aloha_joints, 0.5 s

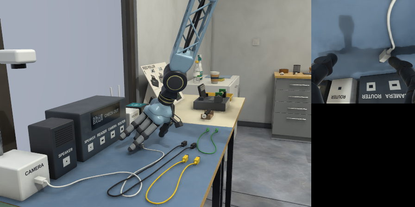R joints 9 48 -16 109 -24 -2 -43, 733 -319 32, 35 -31 -88, 65 76 -1, 102, tips 0 -64 176, 30 122 159, 0 62 178, -30 123 158. Torso joints 505. Camera 603 678 382, 11 -97 -21, -99 -11 -1
[0.164, 0.831, -0.280, 1.908, -0.415, -0.036, -0.757, 0.67, 0.000, -0.064, 0.176, 0.030, 0.122, 0.159, 0.000, 0.062, 0.178, -0.030, 0.123, 0.158, 0.505]

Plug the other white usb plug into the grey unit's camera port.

[0.177, 0.820, -0.277, 1.920, -0.423, -0.040, -0.763, 0.67, 0.000, -0.064, 0.175, 0.030, 0.125, 0.156, 0.000, 0.061, 0.179, -0.030, 0.125, 0.157, 0.505]
